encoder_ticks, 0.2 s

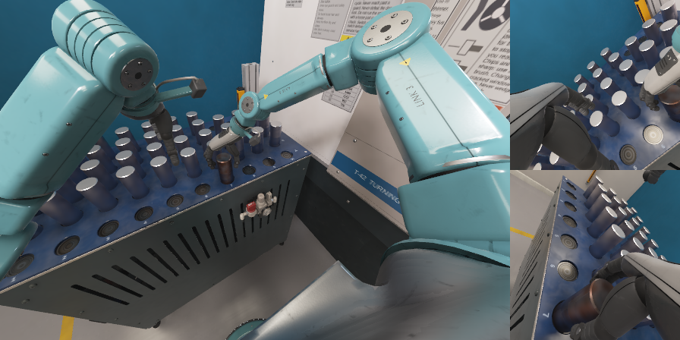R joints -55 146 37 89 -29 26 133, 549 -176 1016, 0 0 -100, 54 84 0, 62, tips 15 9 124, 24 87 125, 6 86 125. L joints 86 -3 -54 90 36 -115 64, 505 -39 1171, 0 0 -100, -100 0 0, 96, tips 15 12 123, 21 -106 124, 4 -106 125. Torso joints 343. Camera 126 -42 1403, 62 -37 -69, -52 -86 0
1419,3714,2463,3065,1715,2343,3564,62,15,9,124,24,87,125,6,86,125,3026,2017,1432,3068,2460,737,2771,96,15,12,123,21,-106,124,4,-106,125,343

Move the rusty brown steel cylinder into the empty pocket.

1419,3713,2463,3065,1715,2343,3564,66,15,7,124,24,87,126,6,87,125,3026,2017,1432,3069,2460,736,2771,96,15,12,123,21,-106,124,4,-106,125,343
